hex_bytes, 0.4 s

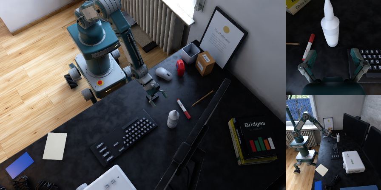R 89 1289 608, 55 52 -65, -76 0 -65, 70. Camera 1435, 0 89 45, 100 0 0

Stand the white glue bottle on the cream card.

8137C58F18188BF7FA003
